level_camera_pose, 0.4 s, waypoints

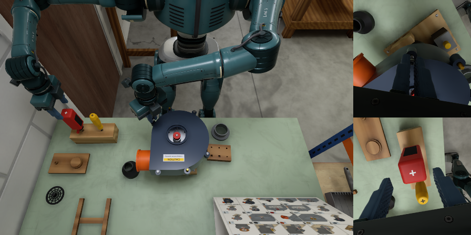R -424 617 392, 0 100 0, -3 0 100, 60. L -90 617 353, 0 100 0, 77 0 64, 8. Base. Camera 1635, -1 87 50, 100 1 0
R394654348500600500497500600060 L477654338500600500577500564008 B500500500

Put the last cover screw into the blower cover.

R394654348500600500496500600060 L478656338500600500577500564000
